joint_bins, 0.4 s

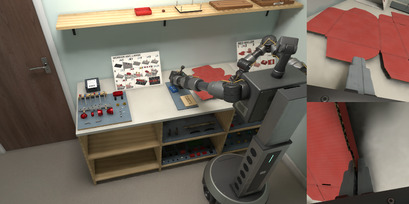R joints 102 3 -119 116 -60 -19 101, 459 -38 864, 28 9 -96, -94 -16 -29, 3. L joints 68 21 -113 22 22 67 -92, 730 203 853, 22 -90 -36, -97 -24 0, 0. Torso joints 713. Base. Camera -801 983 2037, 72 -20 -66, -27 -96 0

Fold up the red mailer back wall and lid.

134 137 137 145 127 132 149 0 128 128 128 128 128 128 128 1 128 128 128 128
